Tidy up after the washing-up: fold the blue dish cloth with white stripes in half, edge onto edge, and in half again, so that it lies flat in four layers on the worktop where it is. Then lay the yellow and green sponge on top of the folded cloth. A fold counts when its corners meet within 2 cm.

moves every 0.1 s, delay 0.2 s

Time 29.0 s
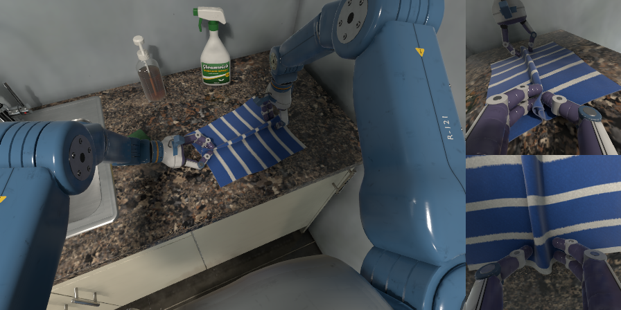C555 R534654392500600503451497587031t500475645i512522647m488523646e551541327 L483654360587540529519527406000t500507639i512490643m488490643e442566290

R503502499501501500500t500504500i500495500m500496500 Lt500502502i500499501
Ri500495500m500496500 Lt500499500i500501500m500500501
R503501498502500500500t500503501i500495500m500496500 L502498498t500496499i500504499m500503499
Rt500503501i500495500m500496500 L502497498t500489495i500509497m500509497
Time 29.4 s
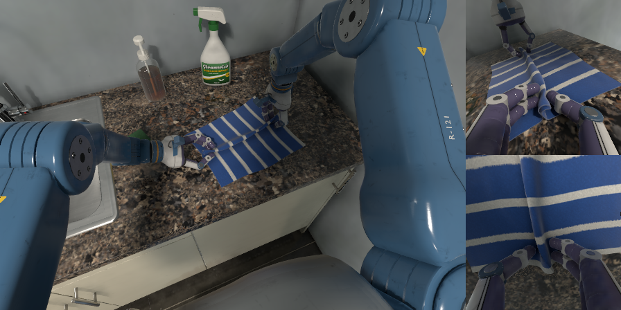C555 R534654392500600505451496587021t500480645i512516647m488519646e551540327 L483654360587540529518529406009t500513644i512487645m488487645e442566290

Rt500503501i500495500m500496500 Lt500481491i500515494m500515494
R503502499501501500500t500504500i500495500m500496500 L503497497t500488494i500510496m500511496
Rt500504500i500495500m500496500 L503496498t500496499i500504499m500504499
Rt500504500i500494499m500496500 L502496498
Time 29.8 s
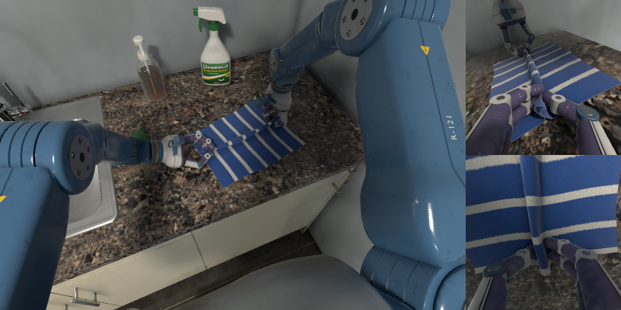C555 R534654392499600506451494587012t500484645i512511647m488514646e551540326 L483654360587540529518529406000t500505641i512493643m488493644e442565290

Rt500503501i500495500m500496500 L502496498
Rt500503501i500495500m500495500 Lt500495499m500505499
Rt500503501i500496500m500501500 Li500505499
Rt500504500i500495500
